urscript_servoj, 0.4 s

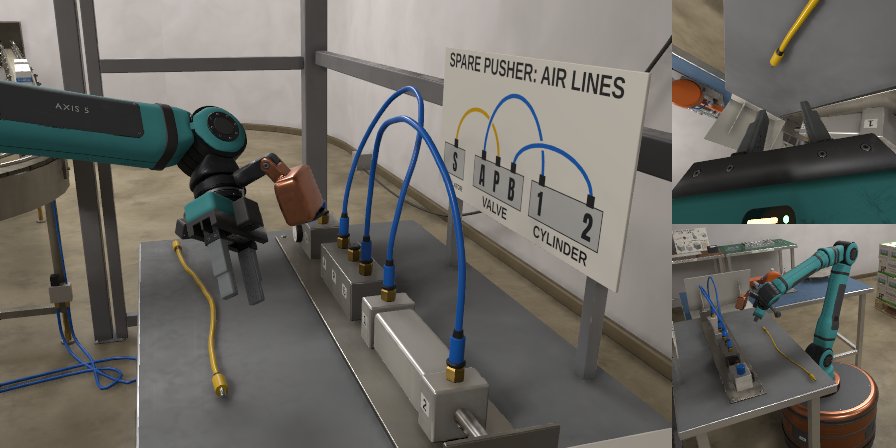R joints -34 -26 129 -43 90 66, 385 35 112, 24 -66 -71, 52 70 -48, 46. Camera 467 -728 452, 4 95 -31, 100 -5 1
servoj([-0.5913, -0.4505, 2.2563, -0.7492, 1.5718, 1.1593])
rq_move(149)

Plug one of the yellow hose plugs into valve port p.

servoj([-0.4039, -0.5255, 2.2699, -0.5141, 1.4877, 1.6733])
